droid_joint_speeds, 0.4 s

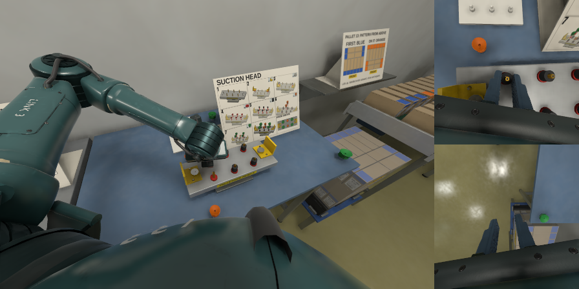R joints 120 73 -92 100 -76 115 -110, 391 -401 1162, 0 0 -100, 64 77 0, 29. L joints 98 34 -109 130 -121 90 122, 401 138 950, 46 19 -87, 39 -92 0, 19. Torso joints 409. Base. Head 15 46. Camera 107 21 1338, 67 18 -72, 26 -97 0

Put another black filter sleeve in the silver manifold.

[0.00, 0.00, 0.00, 0.00, 0.00, 0.00, 0.00, 0.74, -0.01, 0.00, 0.00, 0.00, -0.01, 0.00, 0.00, 0.69, 0.000, 0.000, 0.000, 0.000, 0.00, 0.00]
